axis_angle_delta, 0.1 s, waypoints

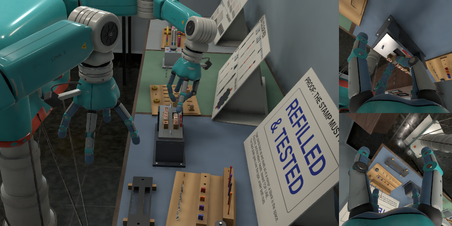R 341 -320 251, 0 0 -100, 0 100 0, 126, tips 0 -73 123, 72 0 123, 0 72 123, -72 0 123. L 473 88 136, -23 -10 -97, 97 7 -24, 7, tips 0 10 123, 76 0 122, 0 -10 123, -80 0 120. Base. Camera 516 -965 678, -5 87 -49, 100 9 5

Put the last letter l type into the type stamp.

right position: 0.0 0.0 0.0
left position: 0.1 -1.3 -1.2; rotation: -0.77 0.00 0.64 0.3; gripper: 0.0; thumb: 0.0 -0.9 -0.5; index: 0.0 0.0 0.0; middle: 0.0 1.3 -0.8; ring: -0.4 0.0 -0.2
base: 0.0 0.0 0.0
